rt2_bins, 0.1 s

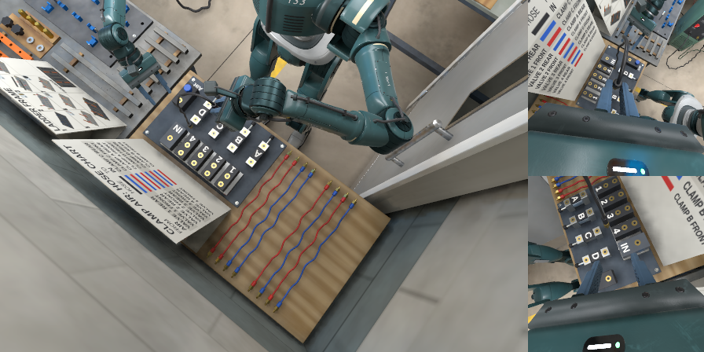R 483 -183 194, 12 61 -78, 98 -19 0, 51. L 460 82 441, 16 -59 -79, -96 -27 0, 14. Base. Camera 641 366 1208, -15 -12 -98, -62 79 0

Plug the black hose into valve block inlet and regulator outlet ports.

0 129 129 127 128 128 128 136 128 125 128 127 128 127 255 128 128 128
